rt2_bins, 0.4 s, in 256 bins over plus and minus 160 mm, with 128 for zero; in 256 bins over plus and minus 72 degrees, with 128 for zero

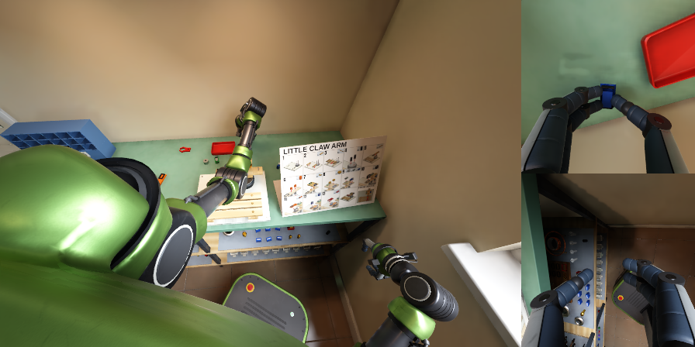R 399 -241 828, 26 -1 -97, -75 -63 -19, 41, tips 0 -30 145, 12 28 147, -12 29 147. L 709 439 860, 15 1 -99, -6 100 0, 10, tips 0 13 144, 12 -16 146, -12 -14 146. Base. Camera 99 35 1501, 54 28 -79, 46 -89 0

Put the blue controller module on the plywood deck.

0 128 128 128 128 128 128 171 128 128 128 128 128 128 128 128 128 122 126 130 128 128 128 255 128 128 128 128 128 128 128 128 128 128 128 128
